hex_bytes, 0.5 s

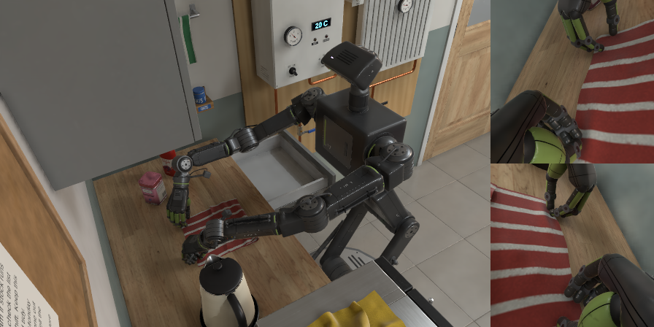R -331 1076 1018, 0 100 -2, -21 -2 -98, 25, tips 15 27 124, 21 66 125, 4 67 125, -13 67 122, -27 69 110. L -261 1078 841, -1 100 1, 90 1 -43, 0, tips 16 -45 121, 21 -57 124, 4 -58 124, -12 -58 121, -28 -60 109. Base. Camera 2002, -6 62 78, 100 9 0

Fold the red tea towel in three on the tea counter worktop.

80680B7D981A8007F2BD48008008008008008008008008008008008008008008008027FE7F07F2803802CEA7FE87281A7FE7BA81E8007E680F8007DE8008007DD800800800800
